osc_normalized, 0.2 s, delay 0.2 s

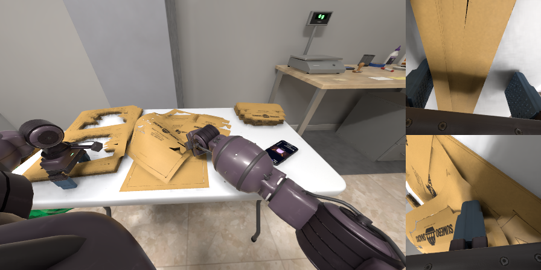R 630 396 17, 20 67 -72, -22 -68 -70, 0. L 254 593 16, 0 0 -100, -61 -79 0, 93. Camera 332 58 415, 59 54 -60, 68 -74 0

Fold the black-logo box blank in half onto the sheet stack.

[0.000, 0.000, 0.000, 0.000, 0.000, 0.000, 1.00, -0.002, -0.001, -0.001, 0.000, 0.000, 0.000, -0.99]
